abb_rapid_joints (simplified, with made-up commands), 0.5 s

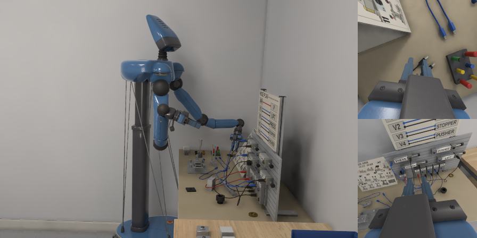R joints 72 9 138 70 -104 -33, 376 -468 397, 92 13 -38, 14 -99 0, 24. L joints 23 33 59 18 -106 -130, 552 347 62, -13 -37 -92, -95 33 0, 24. Torso joints 720. Base. Camera 682 -2496 785, -20 96 -17, 98 21 3
T_ROB_R: MoveAbsJ [72.1,9.4,138.3,70.0,-103.5,-32.6], v10, fine, tool0;
T_ROB_R: g_MoveTo 23.6;
T_ROB_L: MoveAbsJ [23.2,32.6,58.5,17.7,-106.4,-129.6], v10, fine, tool0;
T_ROB_L: g_MoveTo 23.6;
Set_torso [720.2];
Set_base [0.0,0.0,0.0];

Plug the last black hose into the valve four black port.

T_ROB_L: MoveAbsJ [20.6,37.0,50.8,11.8,-108.0,-149.1], v80, fine, tool0;
Set_base [0.0,-0.1,0.0];
